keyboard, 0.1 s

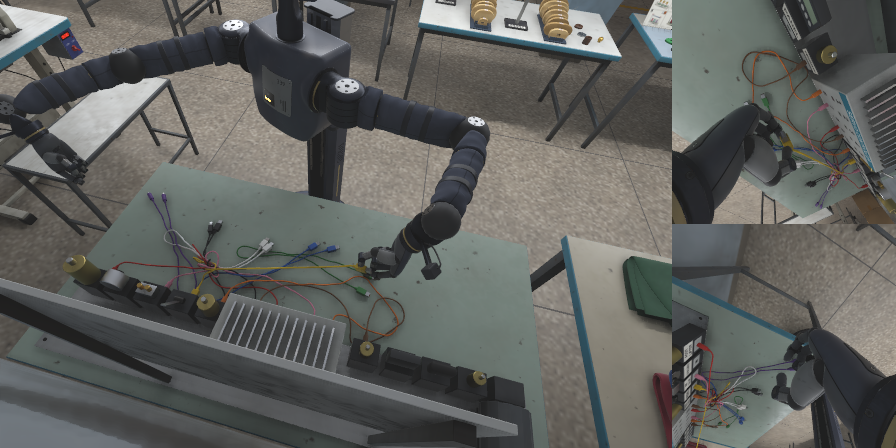R -681 709 621, 84 34 -41, -31 94 15, 10, tips 18 29 107, 18 65 108, 6 43 74, -10 41 66, -22 40 59. L 88 662 342, -91 39 9, -38 -91 15, 5, tips 20 -32 107, 18 -59 109, 7 -45 63, -11 -43 56, -22 -42 51. Base. Camera 862, 4 82 57, 100 -5 0

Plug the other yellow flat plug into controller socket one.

L> x5
